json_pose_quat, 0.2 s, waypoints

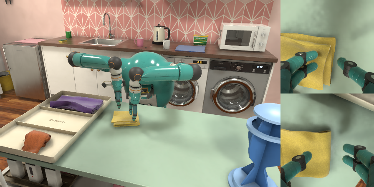R 461 -49 878, -4 4 -100, -91 -41 2, 55, tips 0 -36 146, 12 36 147, -12 35 146. L 546 68 865, -8 -9 -99, 91 39 -10, 34, tips 0 26 146, 12 -25 146, -12 -25 146. Base. Camera 1433 367 1408, -88 -26 -41, -29 96 1
{"right": {"position": [0.461, -0.049, 0.878], "rotation": [0.006, -0.838, 0.545, 0.027], "gripper": 0.055, "thumb": [0.000, -0.036, 0.146], "index": [0.012, 0.036, 0.147], "middle": [-0.012, 0.035, 0.146]}, "left": {"position": [0.546, 0.068, 0.865], "rotation": [0.008, -0.548, -0.835, 0.057], "gripper": 0.034, "thumb": [0.000, 0.026, 0.146], "index": [0.012, -0.025, 0.146], "middle": [-0.012, -0.025, 0.146]}, "base": [0.000, 0.000, 0.000]}

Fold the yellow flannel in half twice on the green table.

{"right": {"position": [0.461, -0.049, 0.879], "rotation": [0.005, -0.836, 0.548, 0.028], "index": [0.012, 0.035, 0.147], "middle": [-0.012, 0.035, 0.147]}, "left": {"position": [0.540, 0.066, 0.855], "rotation": [0.025, -0.546, -0.833, 0.083], "gripper": 0.031, "thumb": [0.000, 0.023, 0.145], "index": [0.012, -0.025, 0.147], "middle": [-0.012, -0.023, 0.146]}}
